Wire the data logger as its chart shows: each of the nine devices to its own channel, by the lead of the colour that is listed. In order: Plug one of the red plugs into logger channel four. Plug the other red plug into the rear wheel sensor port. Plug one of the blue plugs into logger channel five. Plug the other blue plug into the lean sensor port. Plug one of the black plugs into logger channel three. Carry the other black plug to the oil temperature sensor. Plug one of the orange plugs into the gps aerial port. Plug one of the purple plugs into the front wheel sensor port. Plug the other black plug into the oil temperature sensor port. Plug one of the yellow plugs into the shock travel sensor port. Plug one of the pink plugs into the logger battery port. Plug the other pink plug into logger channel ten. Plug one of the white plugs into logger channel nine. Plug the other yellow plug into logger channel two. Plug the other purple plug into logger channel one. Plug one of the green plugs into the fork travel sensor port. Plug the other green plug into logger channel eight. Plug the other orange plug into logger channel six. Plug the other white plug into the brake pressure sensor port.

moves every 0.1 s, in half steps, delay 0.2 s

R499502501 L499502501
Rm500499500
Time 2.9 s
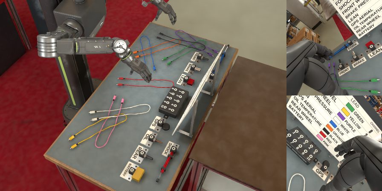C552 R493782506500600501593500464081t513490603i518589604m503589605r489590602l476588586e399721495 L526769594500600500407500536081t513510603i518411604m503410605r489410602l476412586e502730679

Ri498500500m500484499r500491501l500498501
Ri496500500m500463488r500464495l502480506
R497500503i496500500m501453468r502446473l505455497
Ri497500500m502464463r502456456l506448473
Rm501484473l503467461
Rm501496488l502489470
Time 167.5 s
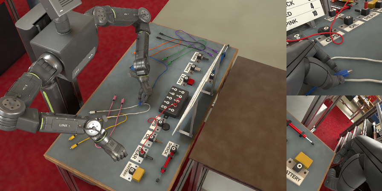C552 R469796407500600501588500453005t515526591i515552592m505537562r492534556l482532550e382718408 L492840511464586465430500571003t512473605i513453606m506463557r492466551l482466546e491780615

L499512504
L499512501
L499510501
L499510501
L499512501
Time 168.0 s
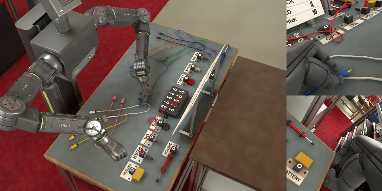C552 R469796407500600501588500453005t515526591i515552592m505537562r492534556l482532550e382718408 L492841511464586465430500571003t513473605i513453606m506463557r492466551l482466546e491781614

L499512501
hold
Lt497493498i501506498
Lt496492498i501507498r500499499
Lm500500499
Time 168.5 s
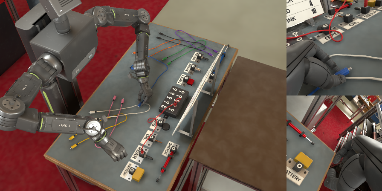C552 R469796407500600501588500453005t515526591i515552592m505537562r492534556l482532550e382718408 L492842511464586464430500571003t516473605i513453606m506463557r492466551l482466546e491781614

Lt495492497
Li502509497
hold
hold
hold
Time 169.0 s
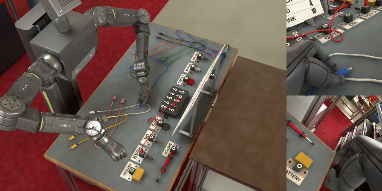C552 R469797407500600501588500453005t515526591i515552592m505537562r492534556l482532550e382718408 L492842511464586464430500571003t514473605i514453606m506463556r492465550l482466546e491781614

Lt500492498i500508497l500500499
hold
hold
hold
hold
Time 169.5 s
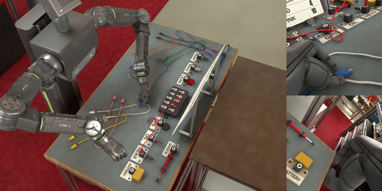C552 R469796407500600501588500453005t515526591i515552592m505537562r492534556l482532550e382718408 L492842511464586464430500571003t513474605i513453606m506463556r492465550l482466545e491781614

hold
hold
hold
L501494501
L506482500500502500500
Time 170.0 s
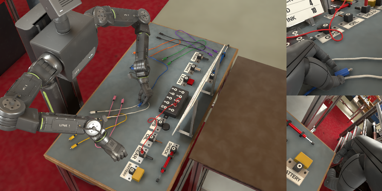C552 R469796407500600501588500453005t515526591i515552592m505537562r492534556l482532550e382718408 L492843511464586465430500571003t513474605i513453606m506463556r492465550l482466545e491781614

L514466494500506500500i501507498
L524454487500512500500t500493498l501500501
L537450480501522499500m500500501
L550452476501532499500t501493499i501507498
L561460470501538499500r500500501
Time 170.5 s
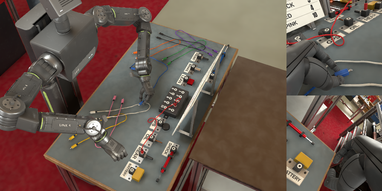C552 R469796407500600501588500453005t515526591i515552592m505537562r492534556l482532550e382718408 L495838510463586466432500574003t512473605i513453606m506463556r492465550l482466545e493778614

L569470465500540497500
L571482463500540497500
L567494465500538497500
L555504470499532499500
L542512480499524499500t500492497i501508497r500500499
